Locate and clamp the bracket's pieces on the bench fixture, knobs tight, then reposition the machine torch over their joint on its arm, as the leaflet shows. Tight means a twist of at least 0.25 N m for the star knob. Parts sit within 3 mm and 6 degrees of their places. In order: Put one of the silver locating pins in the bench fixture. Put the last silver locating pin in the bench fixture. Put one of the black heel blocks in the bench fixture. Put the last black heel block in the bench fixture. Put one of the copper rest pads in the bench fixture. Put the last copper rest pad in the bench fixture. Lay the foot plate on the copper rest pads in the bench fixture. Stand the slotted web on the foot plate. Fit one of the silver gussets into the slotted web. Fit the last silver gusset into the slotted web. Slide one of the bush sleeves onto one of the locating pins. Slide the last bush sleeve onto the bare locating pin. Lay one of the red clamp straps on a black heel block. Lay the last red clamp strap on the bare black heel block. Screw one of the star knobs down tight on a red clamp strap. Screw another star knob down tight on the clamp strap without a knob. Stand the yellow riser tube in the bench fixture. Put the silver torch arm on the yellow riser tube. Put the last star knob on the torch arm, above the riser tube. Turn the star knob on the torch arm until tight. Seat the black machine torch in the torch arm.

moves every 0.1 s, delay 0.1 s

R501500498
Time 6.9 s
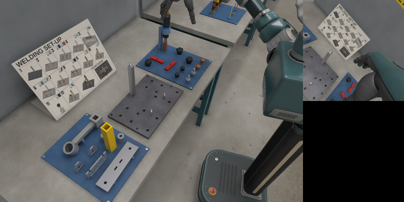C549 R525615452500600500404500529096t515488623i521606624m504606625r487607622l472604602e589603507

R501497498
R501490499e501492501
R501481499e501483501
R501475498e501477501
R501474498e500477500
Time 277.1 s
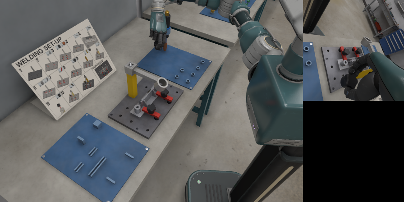C549 R507663482484599497521500402032t515521624i524568625m507569625r490543556l478542551e584618489

R470475458500489501500e462486491
R469478455e466487490
R468479453e466484487
R467480452
R469485456t502516497m499492497
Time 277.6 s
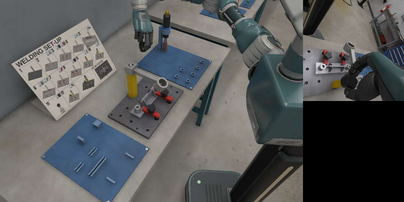C549 R490650459484599494537500407032t515521624i524568625m507569625r490543556l478542551e565609484

R473492463
R482503476t502517496i498492498
R492509487t502518496i498491498m500491497
R499510495t502519496
R501506498
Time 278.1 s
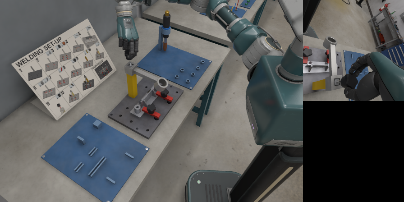C549 R478648444484599494537500407032t515521624i523568625m506568625r490543556l478542551e553606478

R501503499t501519496
R501502499
hold
hold
hold
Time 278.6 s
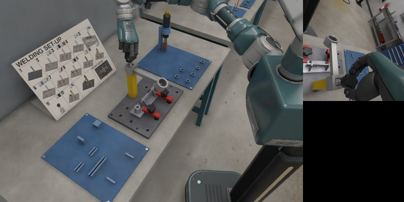C549 R478651443484598494537500407032t515521624i523568625m506568625r490543556l478542551e553607478

hold
hold
R502500500
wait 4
R503500498
R504501498
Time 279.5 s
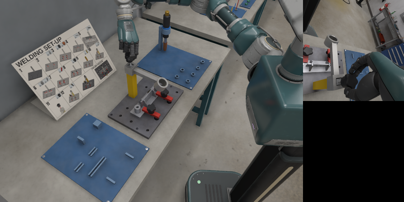C549 R478651444484598494537500407032t515521624i523568625m506568625r490543556l478542551e553607478

R503503499
R502505499
R501506498
R501506498e500500500
R501505498e500499500
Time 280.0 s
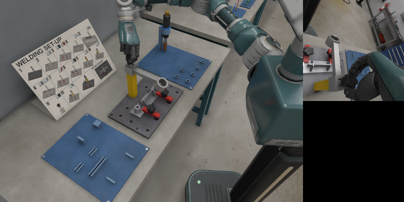C549 R478654444484598494537500407032t515521624i523568625m506568625r490543556l478542551e554608479

R501504498t500518496
R501505499
R501505499
R501504499t500515496i500493498m500492497
R501502498
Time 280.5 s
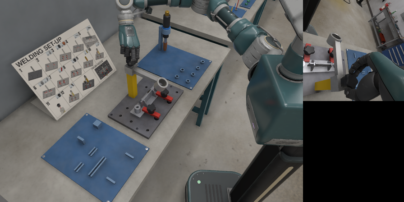C549 R479656444484598494537500407032t515521624i523568625m507568625r490543556l478542551e554608479

Rt501518496i499492498
R501502499t501521495i499492498m499491497
Rt501522495i499491498
Ri499491498
R501502498500501500500
R500502498500507500500
R500502498500515500500
R500502498500519500500
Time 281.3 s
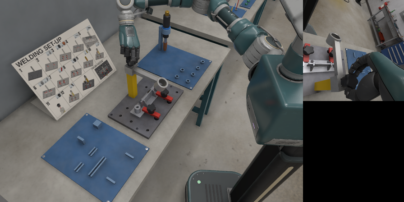C549 R479656444483598494533500406032t514521624i524567625m506568625r490543556l478542551e555608479

R500502498500520500500
R500502498500520500500t503521495
R500502498500519500500e515500506
R500502498500519500500
R500502498500520500500
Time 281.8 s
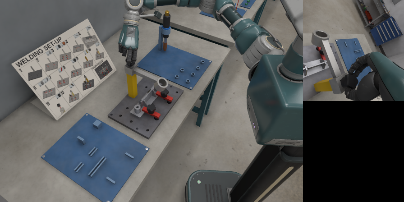C549 R478656443483598500500500400032t514521624i524567625m506568625r490543556l478542551e562609483

R500502498500520500500
R500502498500520500500
R500502498500520500500
R500502498500520500500
R500502498500520500500
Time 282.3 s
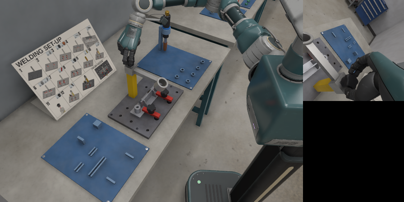C549 R478656443484599506465500406032t514521624i524567625m506568625r490543556l478542551e569610485

R500502498500520500500e511500503
R500502499500519500500t504521495i498491498m500491497
R501502499500519500500
R501502499500520500500
R501502498500519500500
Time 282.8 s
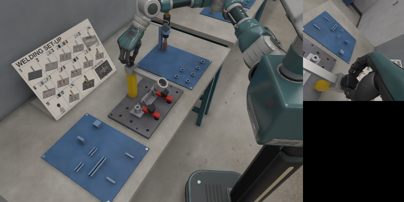C549 R478656443487599511436500424032t514521624i524567625m506568625r490543556l478542551e574610487

R501502498501512500500
hold
R501501499500501500500
hold
hold
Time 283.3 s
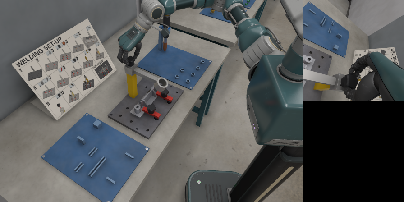C549 R478656443489598513423500436032t514521624i523567625m506568625r490543556l478542551e575610487

R501499499
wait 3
Rt503518497i499492498m500492498
Rt501508499i499497499m500497499
Rt500499500i500501500m500501500
Ri500501500
Rt500498500i500502500m500502500
Rt500498500i500502500m500502500
Rt500496500i500505500m500505500r500500501
Rt500492500i500511500m500509500r500498503l500500503
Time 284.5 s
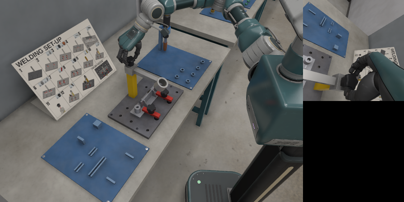C549 R478656443489598513423500436038t514518624i524570626m506571625r490543556l478542551e575610487

Rt501495500m500508500r500498506l500499504
Rt501498500r500499504
Rm500502500l501497504
Rt500501500r500500502l501498503
Rl501499503
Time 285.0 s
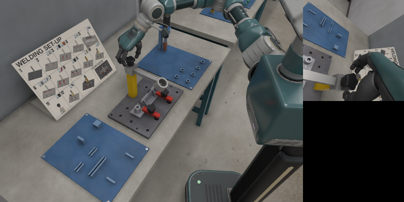C549 R478656443489599513423500436053t515513624i524580626m506580625r490541561l478539556e575610487

R501500499499500499500r500500502
R501500500497500497500r500500502l500500502
R501500501494500495500r500500502
R501499502492500493500r500500502
R500498502492500494500
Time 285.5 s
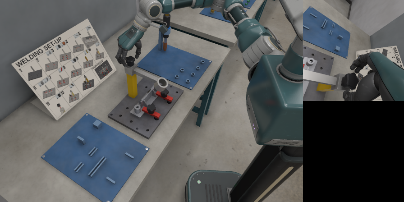C549 R478657444494600507423500436052t515513624i524581626m506580625r490541565l478539559e574610487

R500498501494500496500
R501498500497500498500r500499501
hold
hold
R501500499
hold
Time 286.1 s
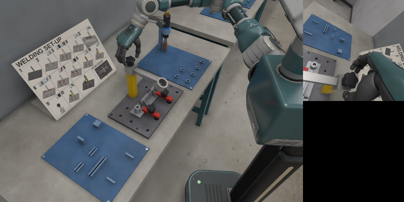C549 R478656444500600500423500436052t515513624i524581626m506580625r490540566l478539560e573610487

hold
hold
R501500499
hold
R501500499
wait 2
R492500492t500505500i500496500m500496500
R486500485i500495500m500495500
R495500481t500505500i500495500m500495500
R511499482500500500500t500504500i500499500m500501500
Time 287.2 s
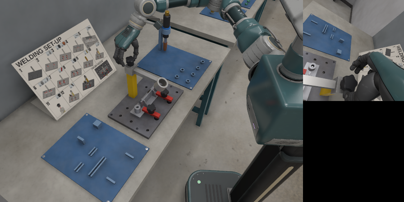C549 R475657442500600500423500436053t515510624i523578626m506577625r490540566l478539560e569609485

R527499493t503515499i500498499m500498499r500501499l501500499
R533499508t503523498i499493499m500494498r500500497l501500497
R519499524t503529494i499486497m500486496
R497499530t502525493i499486497m500486496r500500497l501500497
R481501533t499491502i501504501m498494500r500500502l500500502
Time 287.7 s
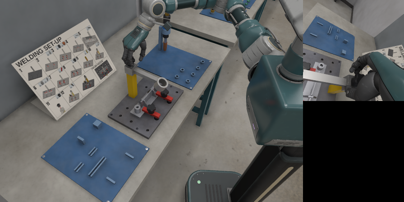C549 R485656442500600500423499436029t516530622i523569624m508578625r490540564l479539557e578613488

R474502532i501510503m496489499r500500502l500500502e485492496
R468503517t496478505i499506501m497487498e477489493
R472504488t498491502i496492500m498491498r500500501l500500501e471486490
R488500468t500498500i498495499m499500499
R505496465i499498500m500503501
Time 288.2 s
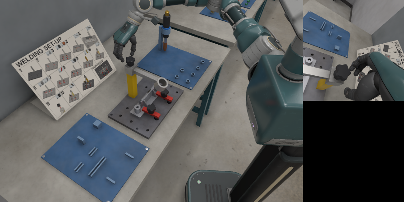C549 R473658449501600499423500436039t515519625i524575626m506570625r490540565l479539559e569609485

R517497472
R523498478t510507500
R530498492t515514501
R532498510t511517500
R517501526t503506500
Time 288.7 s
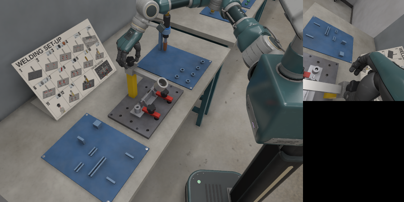C549 R480657438500600500423500436041t515518624i523573626m506573626r490540566l479539559e573609486

R496501531t498499500
R480502532m498493498
R475503528m497484497
R474503509i497490499m498483496e477489493
R476502483i498486499m499495499
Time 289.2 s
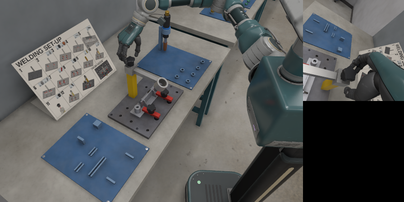C549 R477656450500600499424499435043t516521624i525583626m506575625r490540566l479539559e574611487

R488497468i500494499m500501501
R505498468i501500500m500504501
R516499474i500502500
R522500478t509506500
R530499491t514512500i500501500
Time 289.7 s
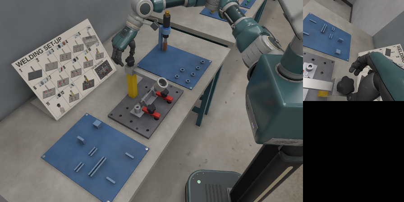C549 R474657442500600500423500436047t504511624i524572625m506573625r490540566l479539559e569608485

R532498508t513516499
R518498525t504505500
R498498531t498500500
R481500531t496497501m499493499
R475501527m497483498e482490495
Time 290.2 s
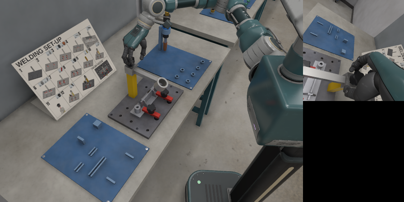C549 R484656444500600500424499435042t518523624i524573625m509587627r490540566l479539559e578612488

R472502509i497491499m498482497
R476501484i496486499m499494499
R489499469m500501500
R505499469i500499500m501504501
R516499475i501502501
